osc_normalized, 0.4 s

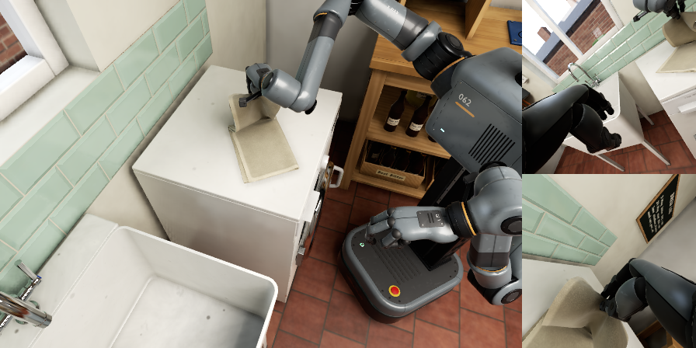R 532 -437 198, -5 -40 -92, -11 -91 40, 2, tips 17 32 123, 24 51 125, 6 51 125, -14 42 56. L 479 121 203, 22 -13 -97, -84 48 -26, 38, tips 17 -19 124, 26 -74 125, 6 -74 125, -13 -40 67. Camera 832 294 825, -24 -56 -80, -91 42 -2

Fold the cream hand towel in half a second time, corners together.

[0.052, 0.343, -0.214, -0.161, 0.013, -0.012, 1.00, 0.004, 0.007, -0.002, 0.000, 0.000, 0.000, 0.000, 0.000, 0.000, 0.000, 0.000, 0.000, 0.000, -0.001, 0.000, 0.000, 0.000, 0.000, 0.21, 0.000, 0.000, 0.000, 0.000, 0.000, 0.000, 0.000, 0.000, 0.000, 0.000, 0.000, 0.000]
